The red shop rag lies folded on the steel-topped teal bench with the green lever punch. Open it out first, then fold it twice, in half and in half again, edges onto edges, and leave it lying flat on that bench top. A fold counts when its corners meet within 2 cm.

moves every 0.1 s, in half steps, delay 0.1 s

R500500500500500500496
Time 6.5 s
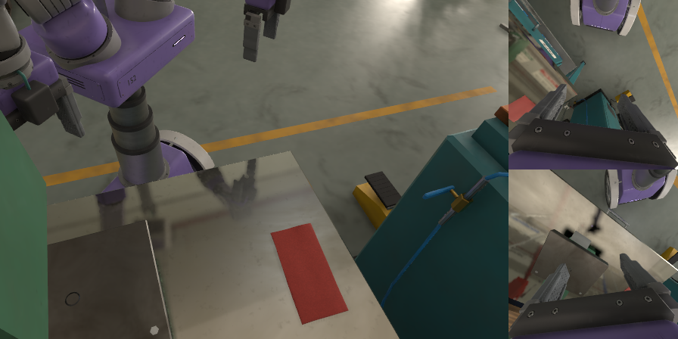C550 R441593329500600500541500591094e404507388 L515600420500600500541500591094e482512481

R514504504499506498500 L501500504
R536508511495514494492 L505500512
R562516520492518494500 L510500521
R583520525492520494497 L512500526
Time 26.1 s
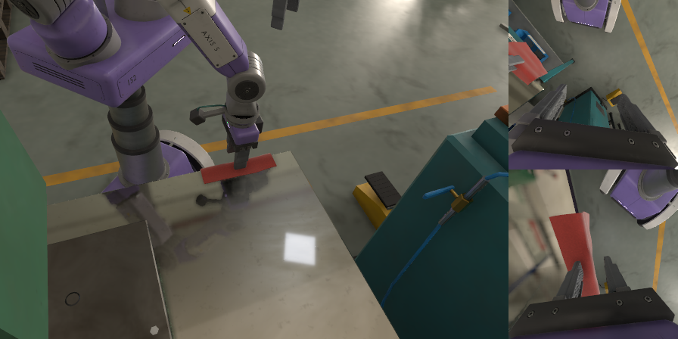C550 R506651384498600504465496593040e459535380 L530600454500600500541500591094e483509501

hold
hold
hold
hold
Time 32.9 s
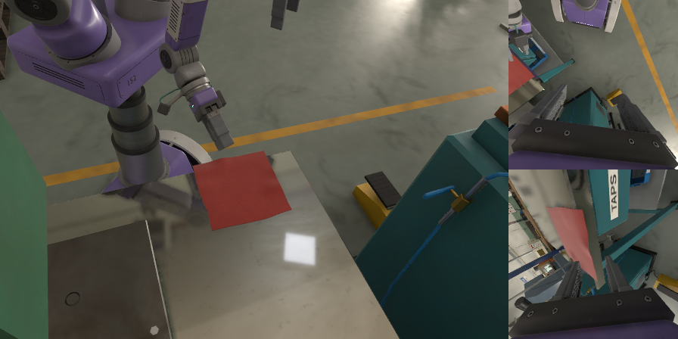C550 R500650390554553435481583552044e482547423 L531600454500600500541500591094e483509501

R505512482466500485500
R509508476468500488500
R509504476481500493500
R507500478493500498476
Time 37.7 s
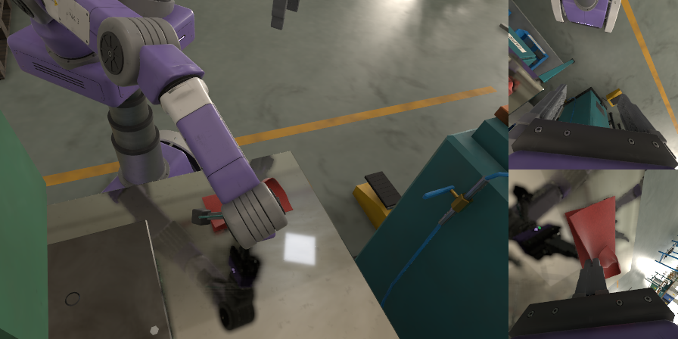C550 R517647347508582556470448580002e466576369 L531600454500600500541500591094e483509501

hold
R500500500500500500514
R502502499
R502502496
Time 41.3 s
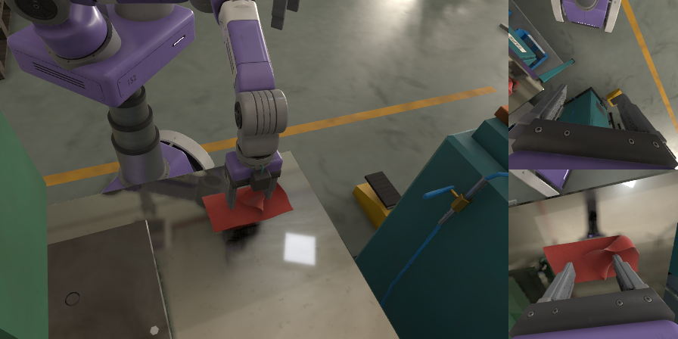C550 R514647354500600500593500536070e488571422 L531600454500600500541500591094e483509501

hold
hold
hold
hold
R500484500
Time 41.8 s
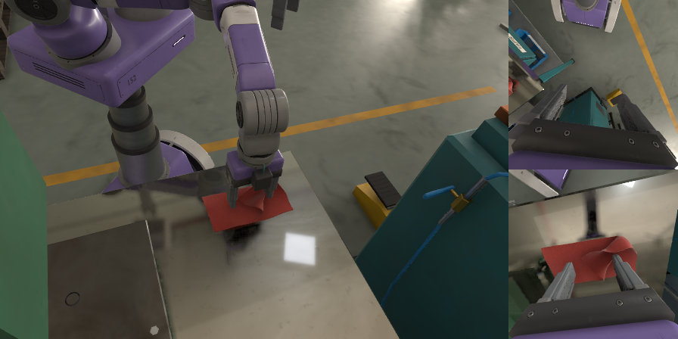C550 R514647354500600500593499536070e488572422 L531600454500600500541500591094e483509501

R499470498500500500488e498492507
R492470497498502501500
R481482490498502501470
R466494485
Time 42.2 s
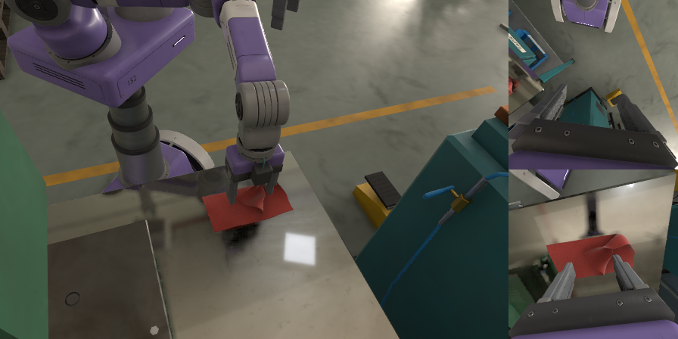C550 R512641353500600500594500535063e488570423 L531600454500600500541500591094e482509501

R452506478500500500467
R452522478
R457534482
R471538488
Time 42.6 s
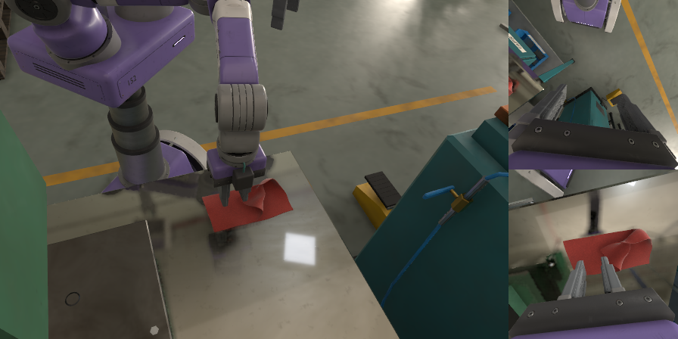C550 R503644349500600500594500535030e488570421 L530600454500600500541500591094e482509501

R486532493
R495526497
R499518498500498500500
R503510495500484500500
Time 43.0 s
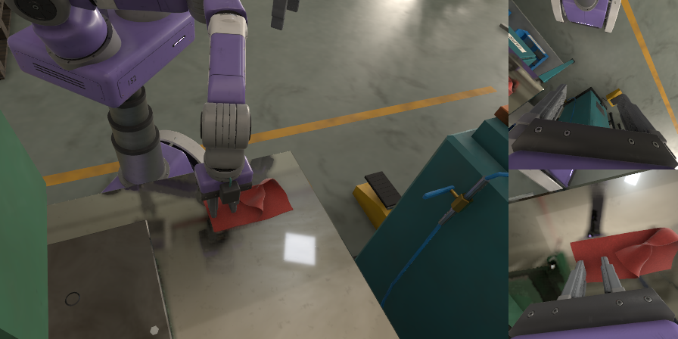C550 R500651348500600500594500535030e488573419 L530600454500600500541500591094e482509501

R505504490500470500500e501512492
R506504489500464500500e501512492
R509504489500462500500e499504490
R510504494500462500500
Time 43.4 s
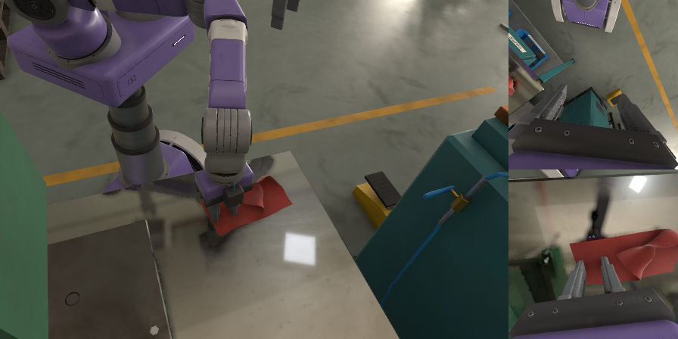C550 R501651346500600500582500557030e488574417 L530600454500600500541500591094e483509501

R512504495501462502500
R510504496501462502500
R511504498500462500500
R513504499500462500500
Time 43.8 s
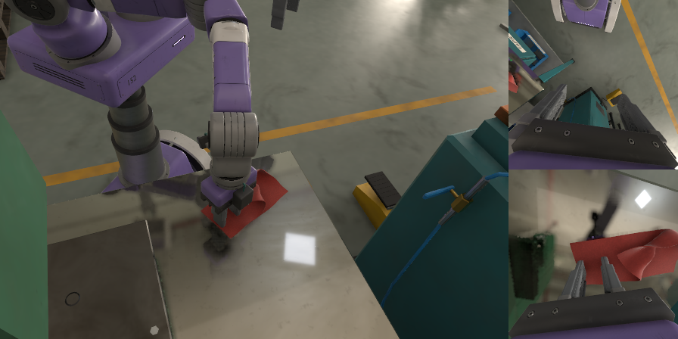C550 R503651345499600500565501576030e488574416 L530600454500600500541500591094e482509501

R514504501500460500500
R513504502500460500500
R514504504502462499500
R517504507502462499500
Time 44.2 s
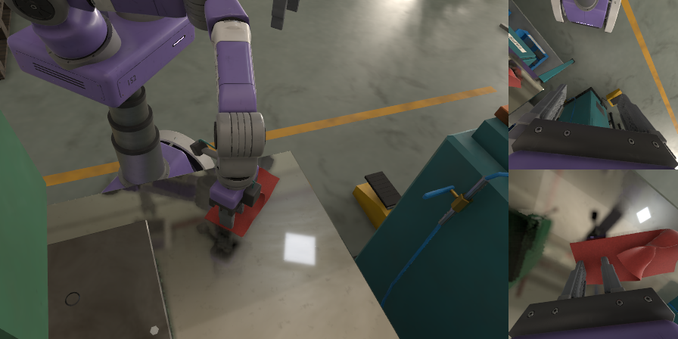C550 R506651345500600499541501591030e488573415 L530600454500600500541500591094e482509501

R515504508500462500500
R515504511501462502500e501506504
R516504512501462502500e501506507
R515504514500460500500e502506509
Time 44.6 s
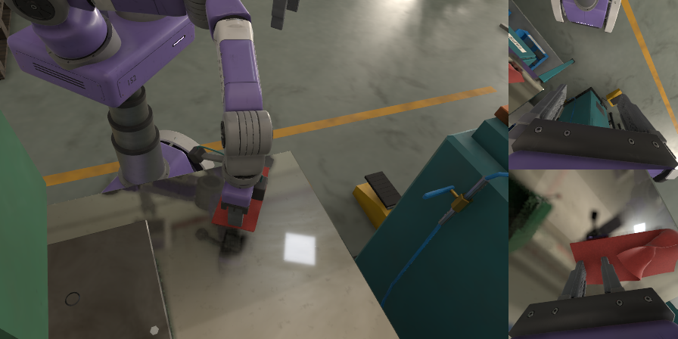C550 R509651346500600500514500599030e488573416 L530600454500600500541500591094e483509501

R514504517500460500500e501498513
R516504518500462500500e501496510
R516504521503462500500e501500510
R514504522501462502500
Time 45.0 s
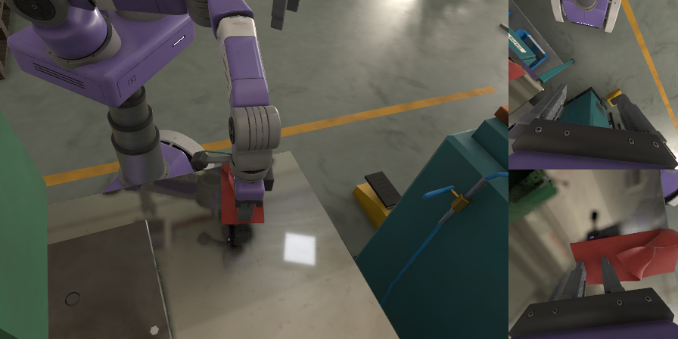C550 R512651350500600499485501599030e488573418 L530600454500600500541500591094e483509501

R511504525500464500500
R499504533500476500500
R487504543
R481504551
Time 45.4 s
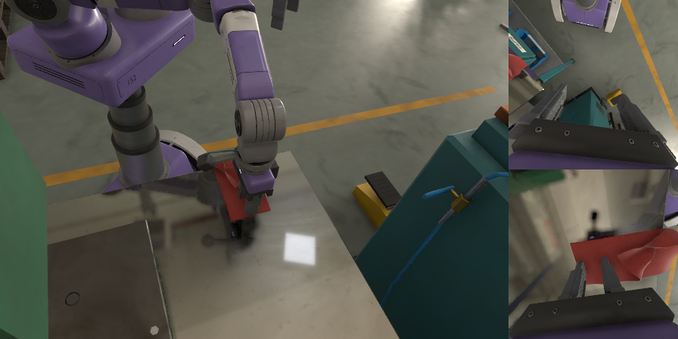C550 R513651355500600499465501594030e488571425 L530600454500600500541500591094e483509501

R479504555
R479504555
R480504553
R483504547
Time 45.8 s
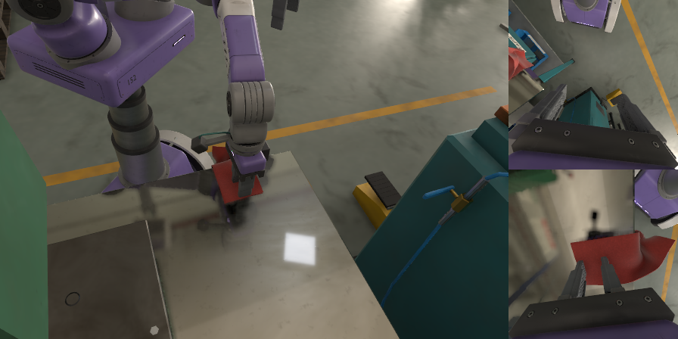C550 R509651367500600499465501594030e487568436 L530600454500600500541500591094e483509501

R485504540e493502538
R490504528
R492504518
hold
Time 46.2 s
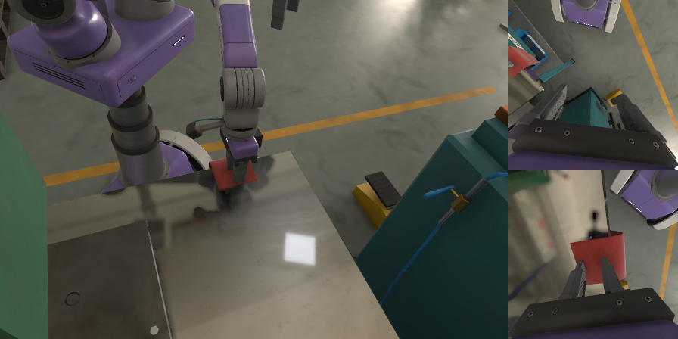C550 R506651374500600499465501594030e486568443 L530600454500600500541500591094e483509501

R498504504
hold
hold
hold
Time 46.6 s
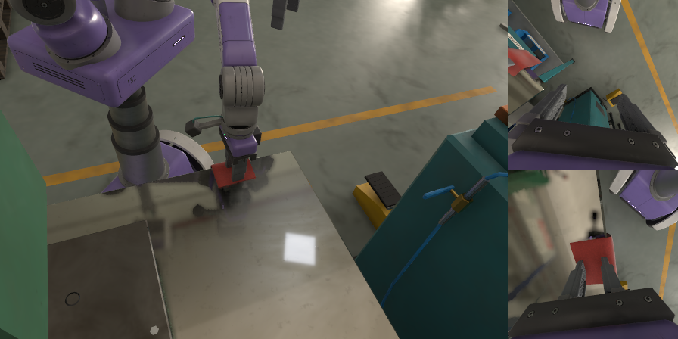C550 R506651374500600499465501594030e486568443 L530600454500600500541500591094e483509501

hold
hold
hold
hold
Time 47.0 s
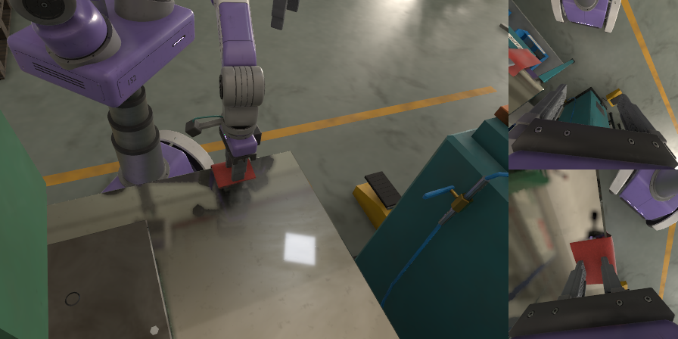C550 R506651374500600499465501593030e486568443 L530600454500600500541500591094e483509501

hold
hold
hold
hold
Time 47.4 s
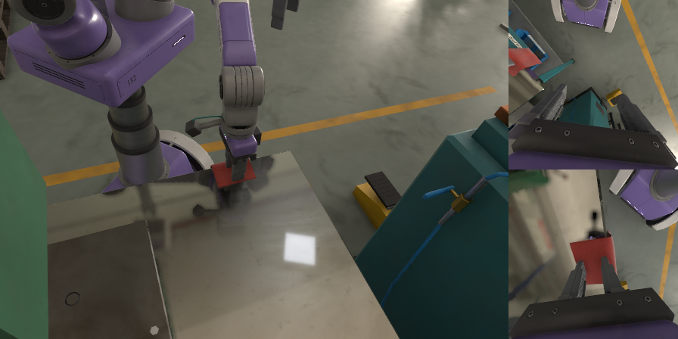C550 R506651374500600499465501593030e486568443 L530600454500600500541500591094e483509501

hold
hold
hold
hold
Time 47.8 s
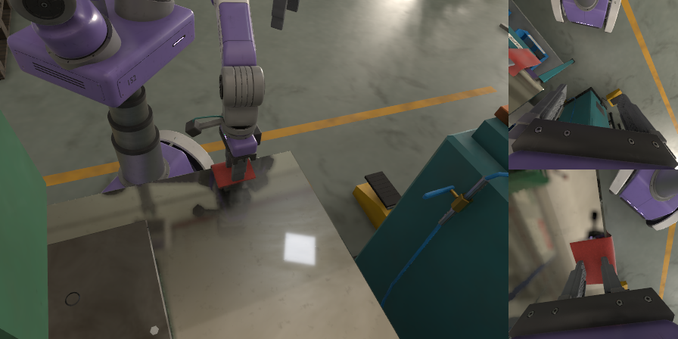C550 R506651374500600499465501593030e486568443 L530600454500600500541500591094e483509501

hold
hold
hold
hold
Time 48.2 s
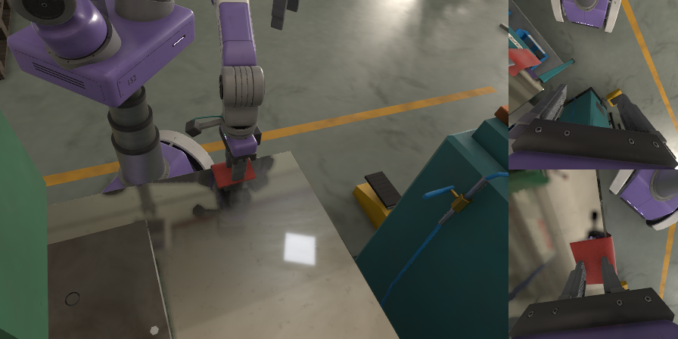C550 R506651374500600499465501593030e486568443 L530600454500600500541500591094e483509501

R503506495503500500500
R507508486
R512508474
R515508463501500502500
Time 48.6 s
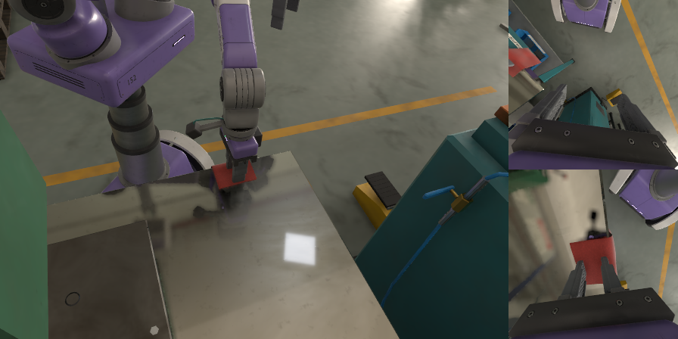C550 R506651372500600500464500593030e487568439 L530600454500600500541500591094e483509501

R517508453
R519508449
R519508449
R519508449
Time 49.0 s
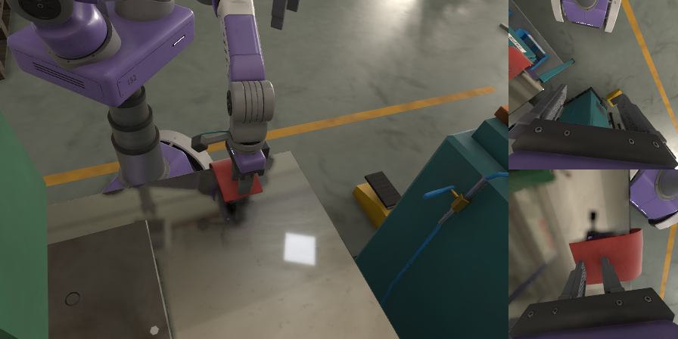C550 R510651362500600500464499593030e488570428 L530600454500600500541500591094e483509501

R519508452
R516510457
R511510467
R507510478
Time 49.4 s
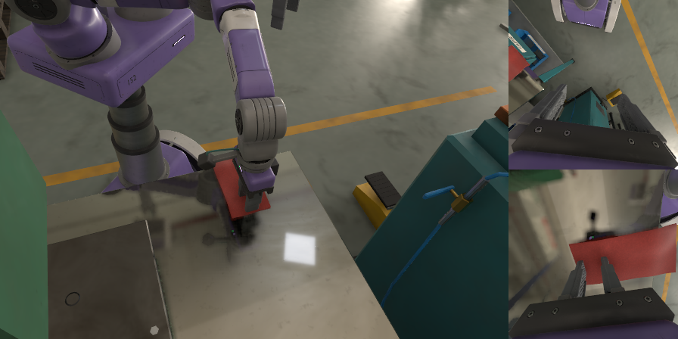C550 R514651353500600501464499593030e488572419 L530600454500600500541500591094e483509501

R505510488
hold
hold
R499510498
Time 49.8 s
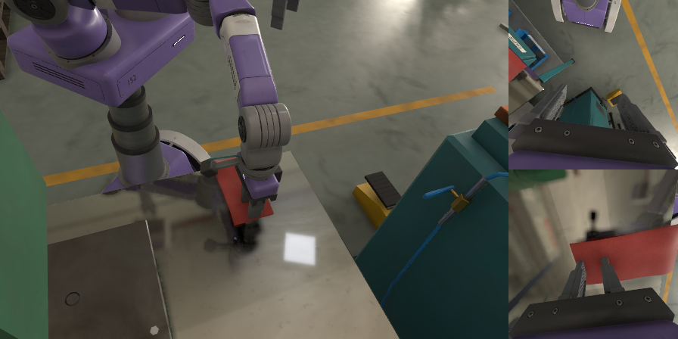C550 R515651351500600500464500593030e488572417 L530600454500600500541500591094e483509501

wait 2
R499502498
R500494500500500500500
R498488507493500495500e502498527
R495484515486500491500e501490555
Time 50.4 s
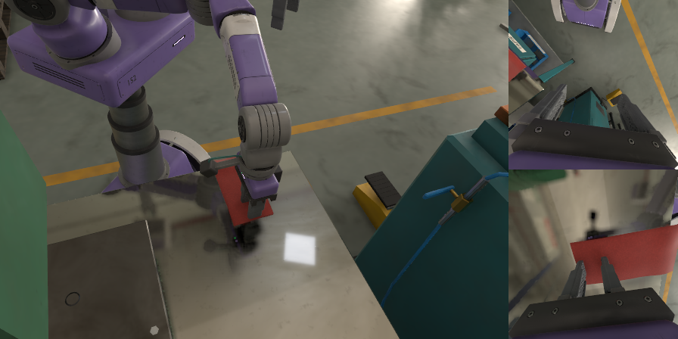C550 R515651351501600500464500593030e488572420 L531600454500600500541500591094e483509501

R492484521485500489500
R491482524484500488522
R484480546478500484500
R473476572473498481518
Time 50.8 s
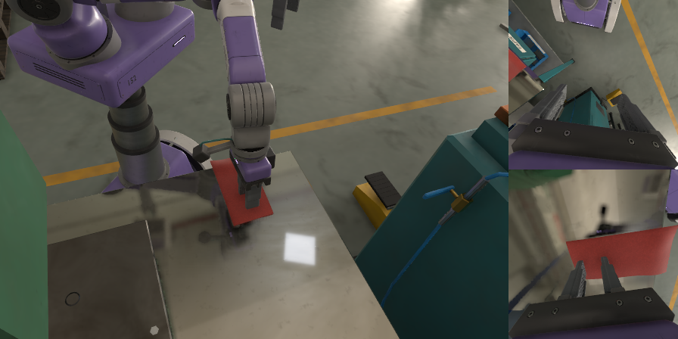C550 R513647356510599487465515592032e487567436 L531600454500600500541500591094e482509501

R466478586470496478500e458490649
R465482581472498480500e447500640
R477492547482500489500e463474570
R491498514495500497500e485436498
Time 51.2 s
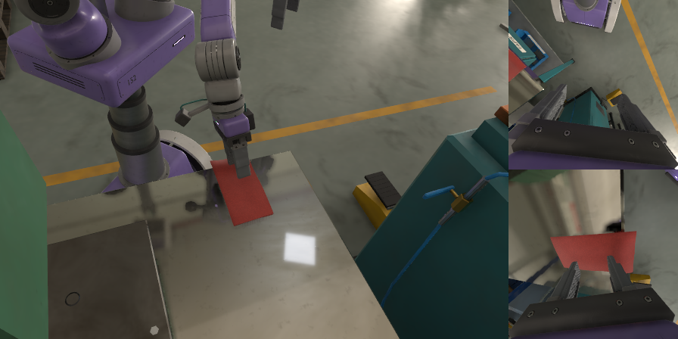C550 R506642373525591467468539586048e478563462 L530600454500600500541500591094e483509501

R500502500e494418463
Re492420454
Re489424448
Re488430444
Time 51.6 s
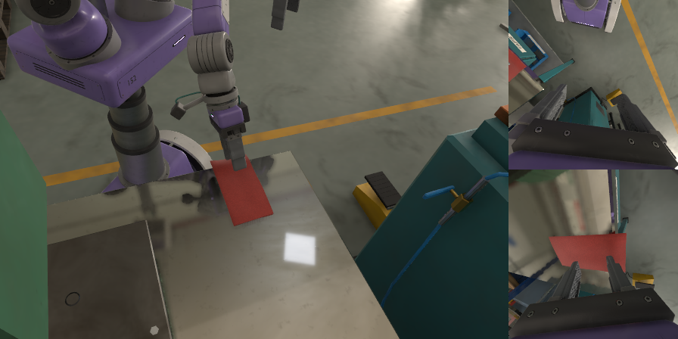C550 R506643374525591467468540586048e476546453 L530600454500600500541500591094e482509501

Re485434441
Re484440439
Re482448436
Re480454435
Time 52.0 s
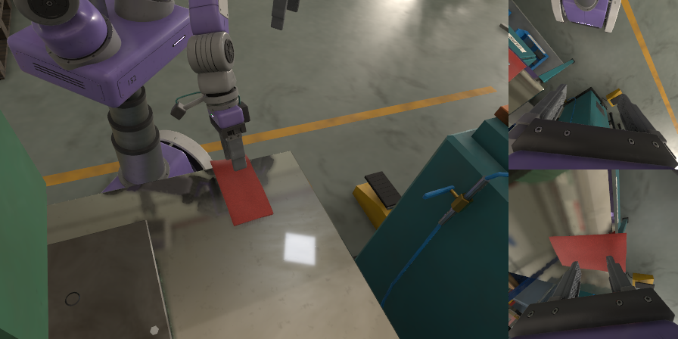C550 R506643374525591467468540586048e472533439 L531600454500600500541500591094e483509501

Re482460436
Re481468442
Re485476452
Re487484464
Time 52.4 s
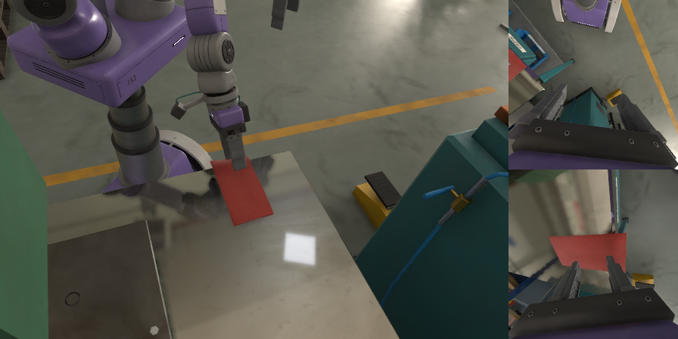C550 R506643374525591467468540586048e469526427 L530600454500600500541500591094e482509501

Re490490474
R500500500e494494481
Re497494487
Re496496490
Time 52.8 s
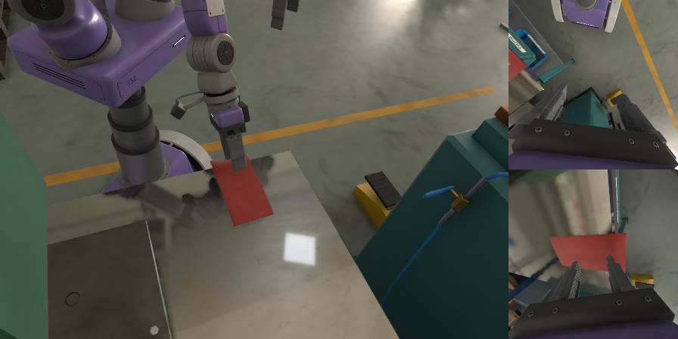C550 R506642374525591467468540586048e467524423 L531600454500600500541500591094e482509501

hold
Re498498494
hold
Re498498494
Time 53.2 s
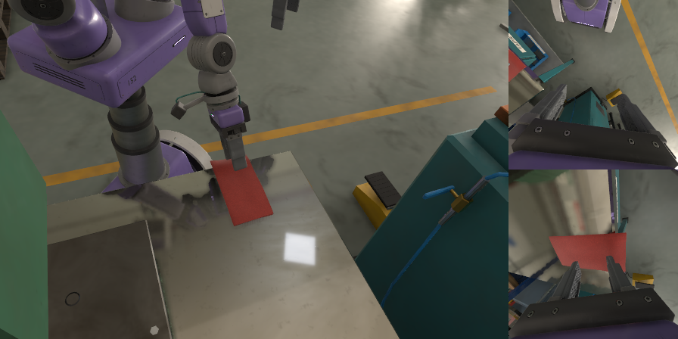C550 R506642374525591467468540586048e467524421 L530600454500600500541500591094e482509501

hold
hold
R498502507497500500496e502500511
R486504536486498491500e514516589
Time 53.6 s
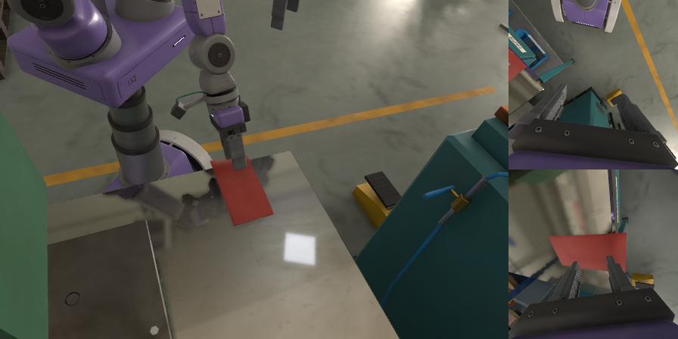C550 R506642374525591467468540586048e466524421 L530600454500600500541500591094e482509501

R476504564474496483500e517544674
R476502561467494478500e508576700
R481512548467494478500 L500500503
R485520532469494480500
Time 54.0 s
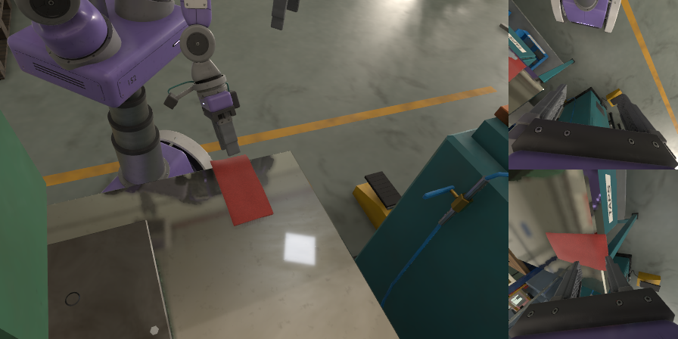C550 R502644385537579452471559575044e468539460 L531600454500600500541500591094e482509501

R490524522470494481500e478620626
R493516514481496487500
hold
hold
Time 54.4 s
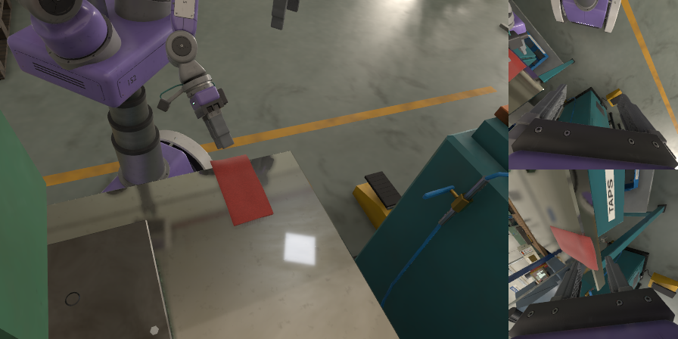C550 R500647390548565441476574563044e465556477 L530600454500600500541500591094e482509501

hold
R501500502
Re508482482
Re515464463
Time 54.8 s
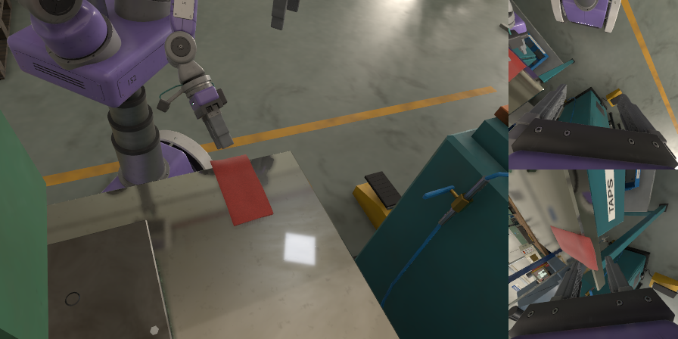C550 R500647390548565441476574563044e466554475 L530600454500600500541500591094e483509501

Re519458452
Re519460449
Re518460444
Re518462439
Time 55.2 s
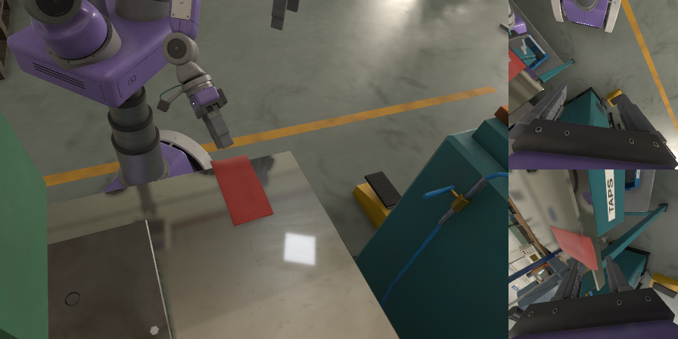C550 R500647390547565441476574563044e470546464 L531600454500600500541500591094e482509501

Re517468437
R501508504489496494500e515512484
R499518511475494487500e508572549
R498522507467494484500
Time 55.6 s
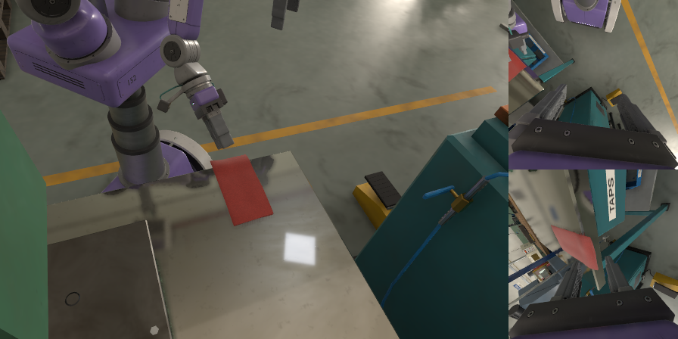C550 R500649390550560438478578558044e473549462 L530600454500600500541500591094e483509501

R502520493466498485500
R507516481467500486500e499598541
R510508472467500486500e501586523
R510502472476500491500
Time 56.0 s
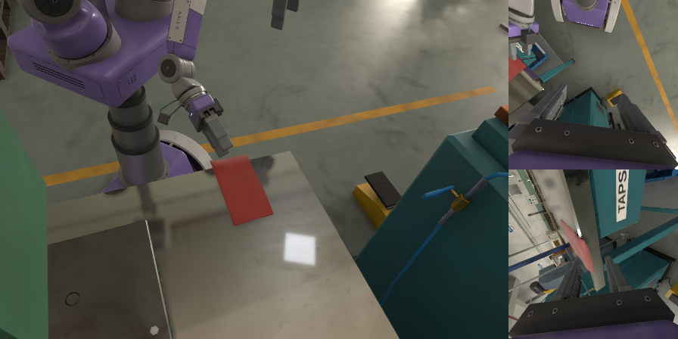C550 R501652388557537426486592536044e473571473 L530600454500600500541500591094e482509501

R510496475492498497476
R507490481
R505486485500500500460
R503490495500500500460
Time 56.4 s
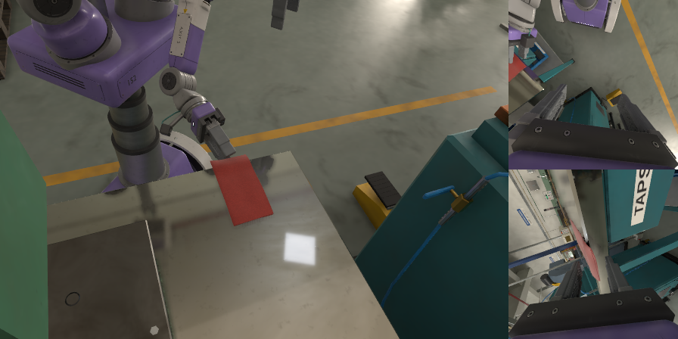C550 R502651383558530425489595529042e474573471 L531600454500600500541500591094e482509501

R500500500500500500466
R498504501
R500504500
hold
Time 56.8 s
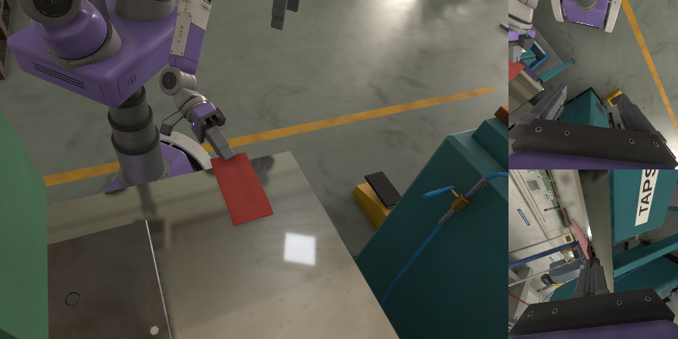C550 R503651383558530424489595529003e474573471 L531600454500600500541500591094e482509501

hold
hold
R502488499512500505500
R502474499522500510500
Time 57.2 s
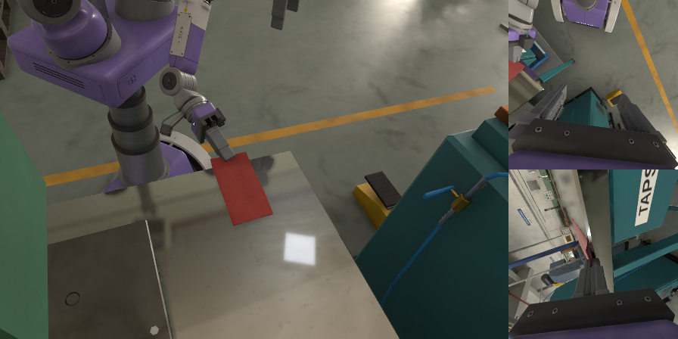C550 R503650383558533426488594532003e474570470 L531600454500600500541500591094e482509501

R502466493529502512500
R502466490532502512500
R504468486532500512500
R505470482532500512500
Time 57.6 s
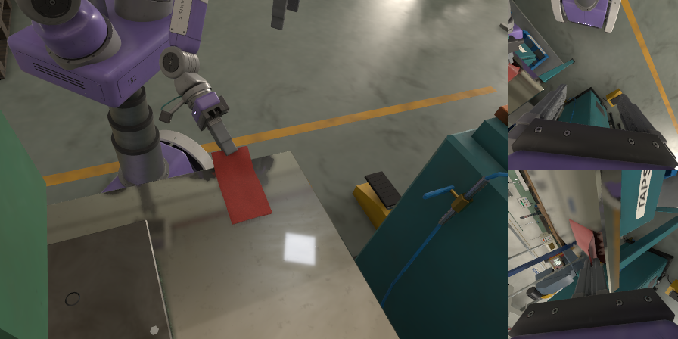C550 R503643381554554435480583552003e474546456 L531600454500600500541500591094e482509501

R508470479532500512500
R507472478532500512500
R509476476532500512500
R512478474532500512500
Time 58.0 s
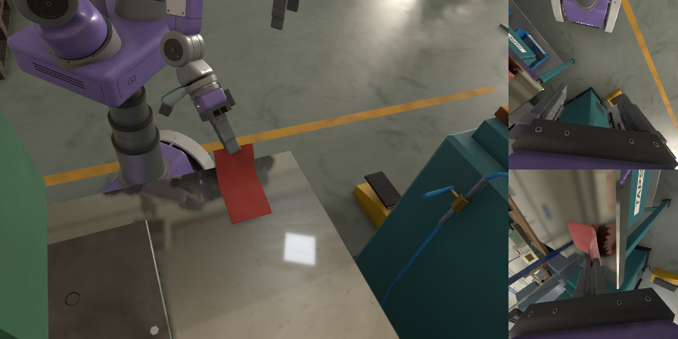C550 R505637376548572450473566571003e467525433 L530600454500600500541500591094e482509501

R512482471532500512500
R512484468533500514500
R512488468533500514500
R514492467533500511500
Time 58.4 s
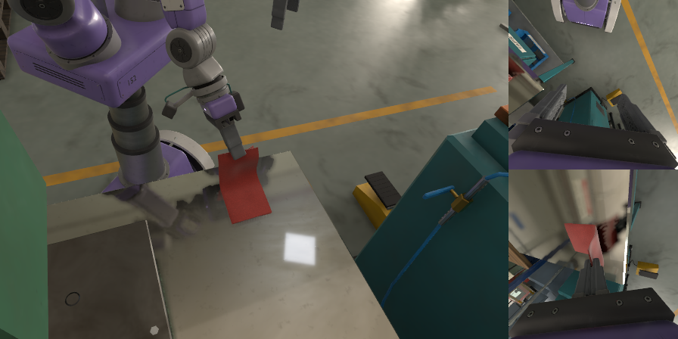C550 R508633369540587470468544584003e456517410 L530600454500600500541500591094e482509501

R514496467533500511500
R512498465532500512500
R512500465532500512500
R511506467532500512500
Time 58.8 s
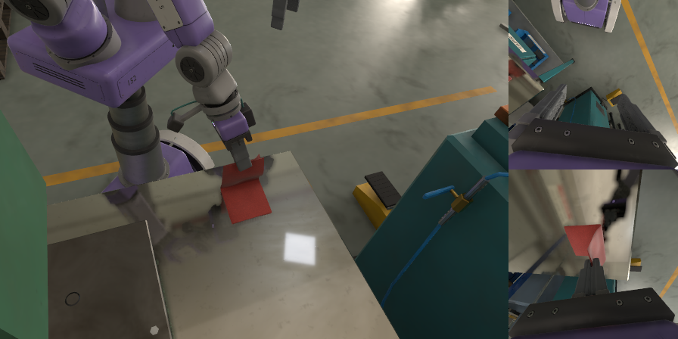C550 R511633362532595492466520592003e448520387 L530600454500600500541500591094e482509501

R512512468533500511500
R512516471533500511500
R510518472532500512500
R510520472532500512500
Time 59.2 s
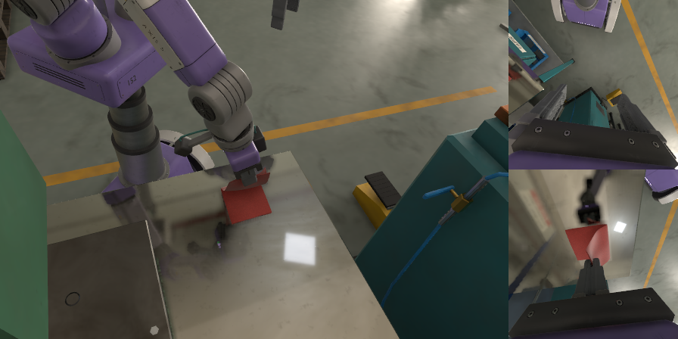C550 R513636355523596515465494593003e448532373 L530600454500600500541500591094e482509501

R509524474532500512500
R509528476532500512500
R508530482533500511500
R507532483532502512500
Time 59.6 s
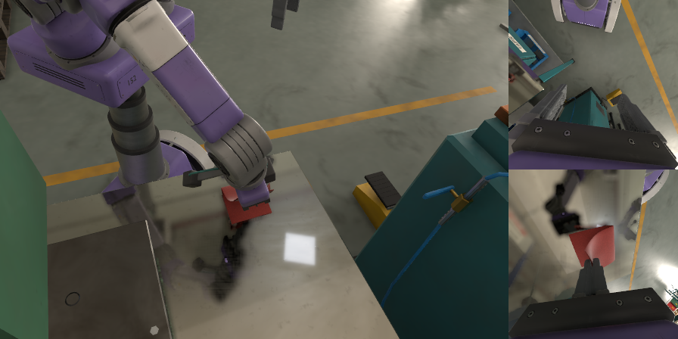C550 R515641350515591538466468589003e454550365 L531600454500600500541500591094e482509501

R505532485532502512500
R504530489529500512500
R500522494519500507500
hold
